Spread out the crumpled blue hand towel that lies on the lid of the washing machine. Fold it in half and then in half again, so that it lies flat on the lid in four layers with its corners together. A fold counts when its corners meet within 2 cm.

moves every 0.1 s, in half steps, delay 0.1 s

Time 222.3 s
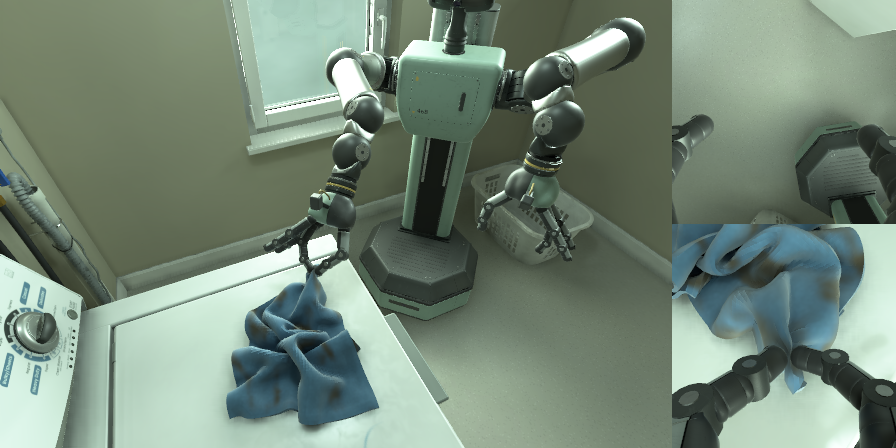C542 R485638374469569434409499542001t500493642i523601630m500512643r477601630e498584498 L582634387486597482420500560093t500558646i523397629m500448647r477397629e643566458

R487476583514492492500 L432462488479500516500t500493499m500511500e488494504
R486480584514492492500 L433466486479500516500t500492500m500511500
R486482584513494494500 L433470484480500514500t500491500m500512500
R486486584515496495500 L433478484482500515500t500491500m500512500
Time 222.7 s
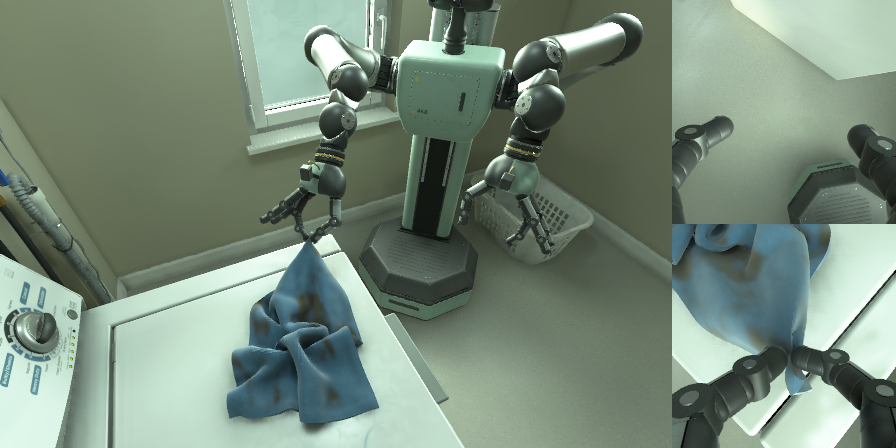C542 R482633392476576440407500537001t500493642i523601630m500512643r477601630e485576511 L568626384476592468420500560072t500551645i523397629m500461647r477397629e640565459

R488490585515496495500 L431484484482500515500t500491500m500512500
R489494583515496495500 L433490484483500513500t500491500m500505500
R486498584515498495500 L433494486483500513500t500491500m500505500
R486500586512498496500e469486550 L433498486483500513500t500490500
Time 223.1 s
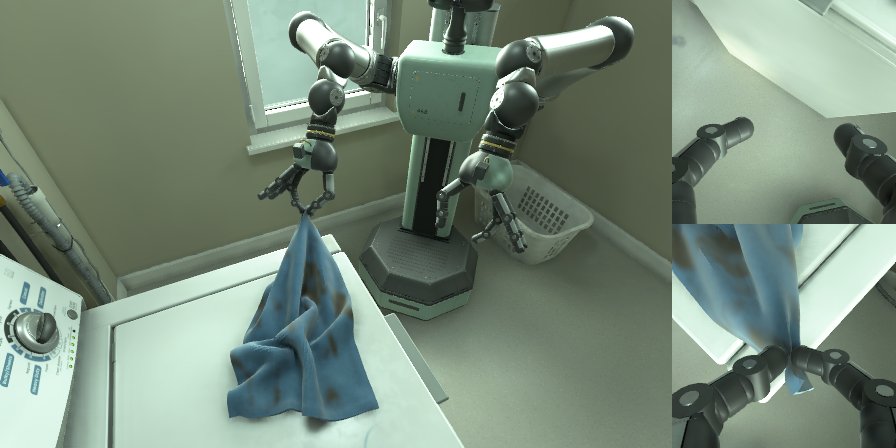C542 R479632410481583447406500534001t500493642i523601630m500512643r477601630e476572522 L552623379467584456420500560051t500541645i523397629m500473647r477397629e635567457

R488500585512498496500 L435498485484500513500t500489500
R489500583512498496500 L437500486485500512500t500497500m500505499
R490500575512498496500e480490542 L442500485485500512500t500489497i500504503m500518494r500504503
R493500561512498496500e488490532 L453500489488500509500t500497500i500501500m500499500r500501500
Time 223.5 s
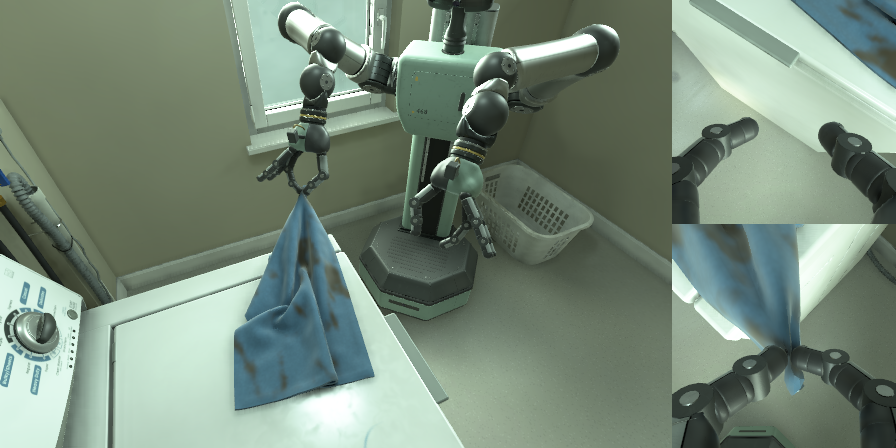C542 R476633428484587454406500533001t500493642i523601630m500512643r477601630e470570535 L537623375461575447420500560037t500532645i523397629m500477646r477397629e628570456

R496500545510498497500e492496521 L467498492491500507500t500496500i500499499r500499499
R499500525 L484500498
R501498509 L498500499
hold
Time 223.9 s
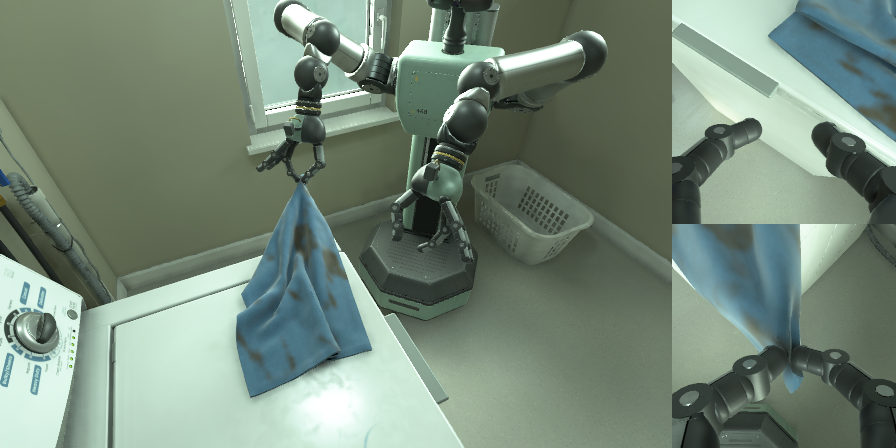C542 R475633436486590459405500532001t500493642i523601630m500512643r477601630e468569539 L531623374458571444420500560034t500528645i523397629m500476647r477397629e625572455

hold
hold
hold
L503496503
R504498499 L505496504
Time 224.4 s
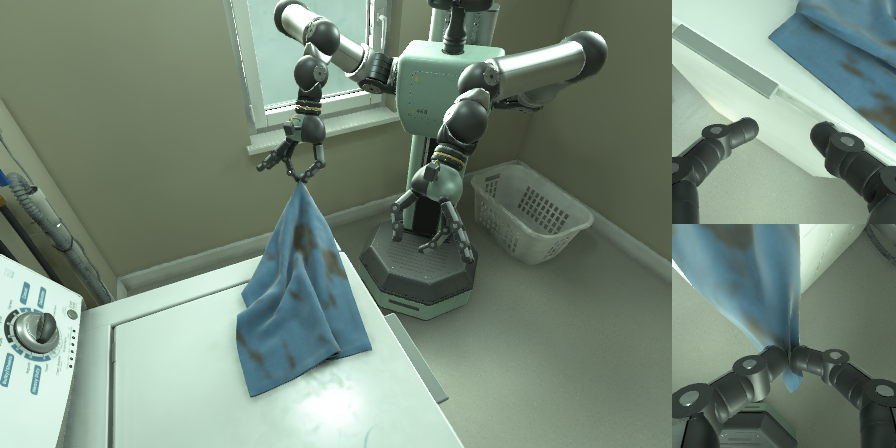C542 R475633436486590459405500532001t500493642i523601630m500512643r477601630e468569539 L531623374458571444420500560034t500527645i523397629m500475647r477397629e626572455

L505496504
hold
hold
hold
R496496518 L481508499497502501500
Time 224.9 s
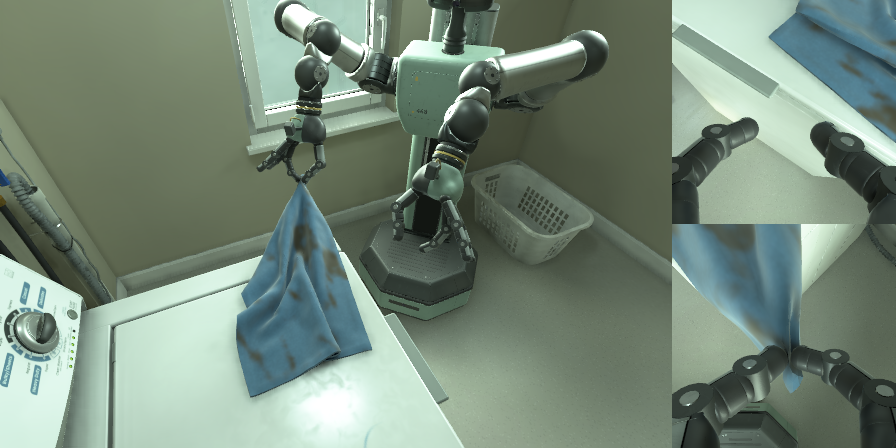C542 R475633436486590459405500532001t500493642i523601630m500512643r477601630e469569538 L531623374458571444420500560034t500527645i523397629m500475647r477397629e626572455

R492496533503502499500 L458518498
R486498544 L443526498497502501500
R485498548504500499500 L437526496497502503500
R486498550505500498500 L438526494495502502500
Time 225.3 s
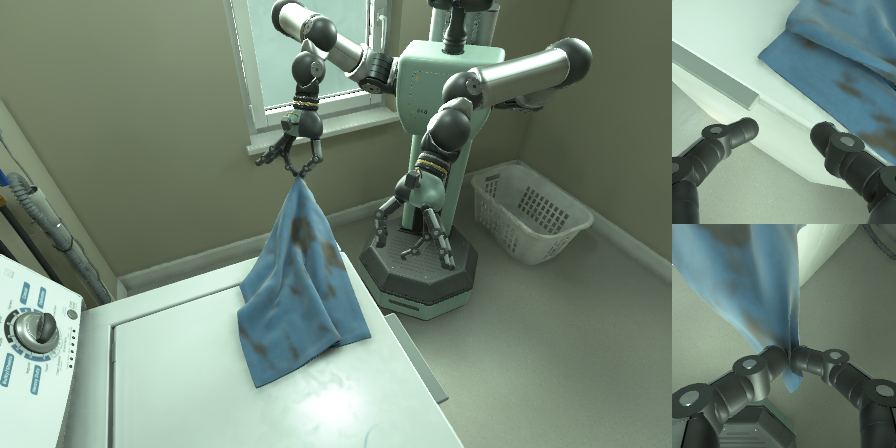C542 R472633445486591461405500533001t500493642i523601630m500512643r477601630e465570545 L519628373456569443421500562034t500527645i523397629m500475647r477397629e615577455

R489496549505502498500 L440526495495502502500
R489496549 L439528497496502505500
R489496547504502499500 L440526495496502505500
R490498539e497494526 L450522497
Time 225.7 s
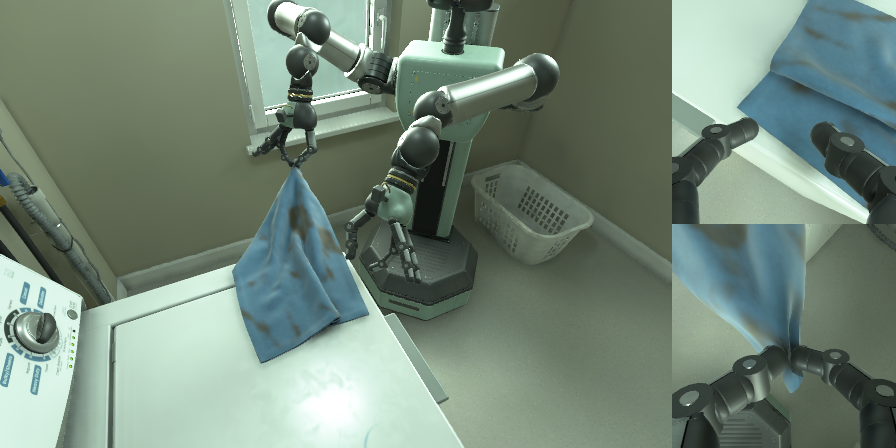C542 R469632455487592463406500534001t500493642i523602630m500512643r477601630e461571553 L505635371453567442422500563034t500527645i523397629m500475647r477397629e602585456

R493498530503500499500e504486525 L464514500497502503500
R499496519503500499500e504490512 L483506500
hold
hold
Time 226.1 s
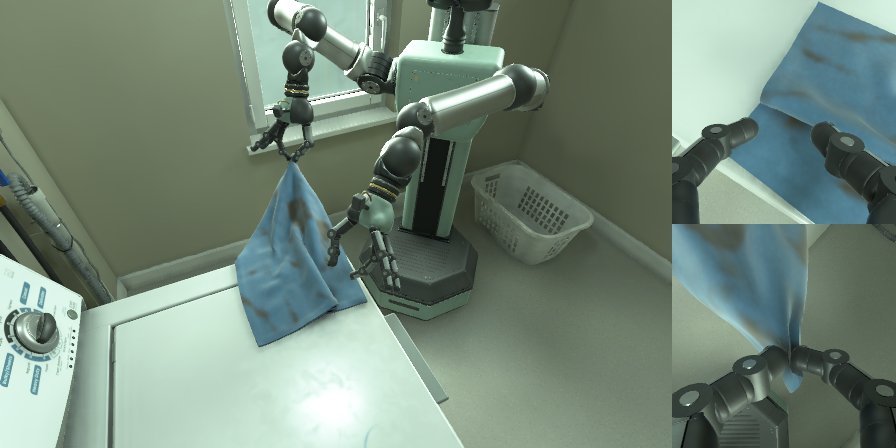C542 R468632459488593465406500534001t500493642i523602630m500512643r477602630e462569557 L500637371452566442423500563034t500527645i523397629m500475647r477397629e596588457

hold
hold
hold
hold
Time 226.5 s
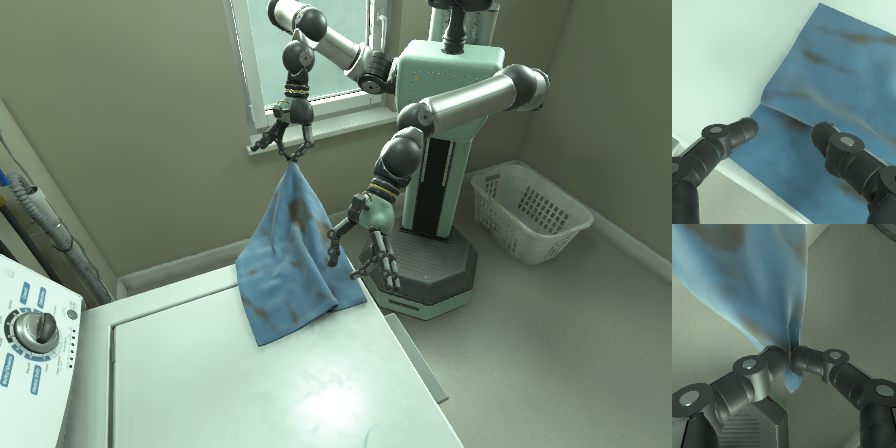C542 R468632459488593465406500534001t500493642i523602630m500512643r477602630e462569557 L500637371452566442423500564034t500527645i523397629m500475647r477397629e597588457

hold
hold
hold
hold
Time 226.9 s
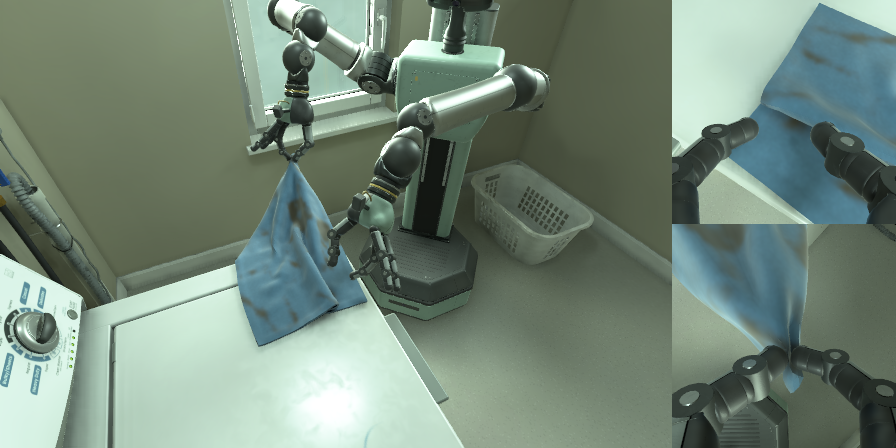C542 R468632459488593465406500534001t500493642i523602630m500512643r477602630e462569557 L500637371452566442423500563034t500527645i523397629m500475647r477397629e597588457

hold
hold
hold
hold
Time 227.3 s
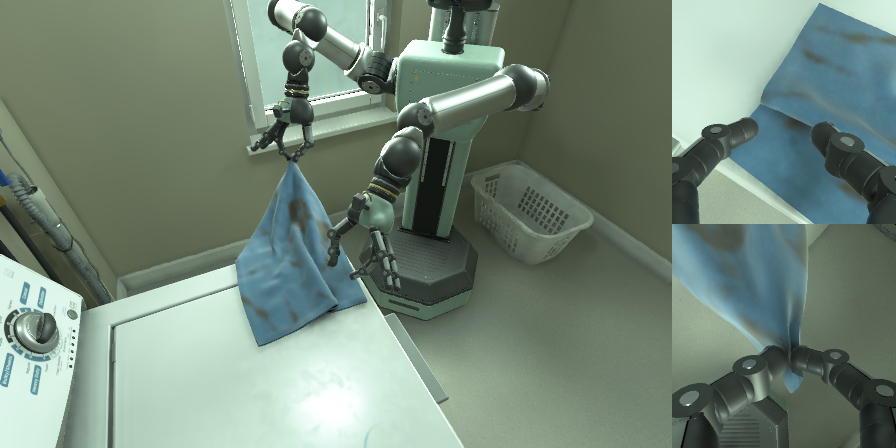C542 R468632459488593465406500534001t500493642i523602630m500512643r477602630e462569557 L500637371452566442423500563034t500527645i523397629m500475647r477397629e597588457

hold
hold
hold
hold
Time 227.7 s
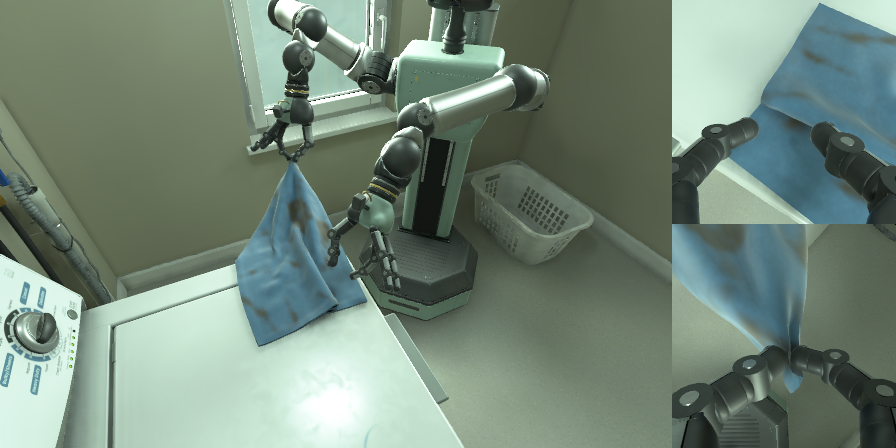C542 R468632459488593465406500534001t500493642i523602630m500512643r477602630e462569557 L500637371452566442423500563034t500527645i523397629m500475647r477397629e597588457

hold
hold
hold
hold
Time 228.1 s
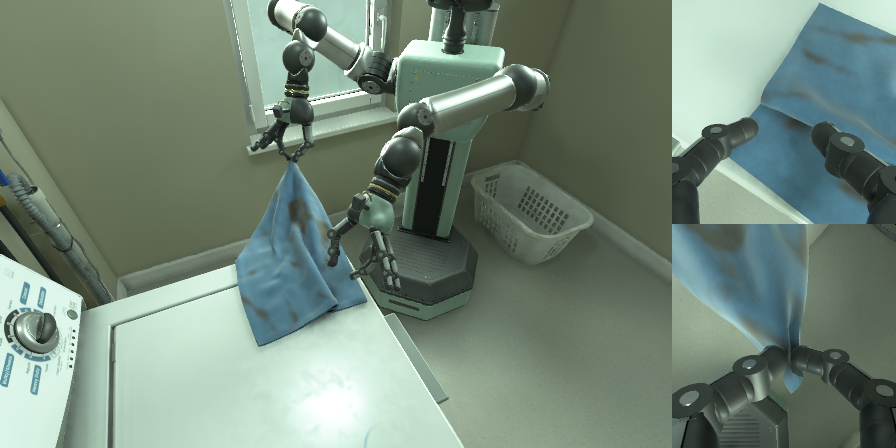C542 R468632459488593465406500534001t500493642i523602630m500512643r477602630e462569557 L500637371452566442423500563034t500527645i523397629m500475647r477397629e597588457

hold
hold
hold
L509516499501498496500
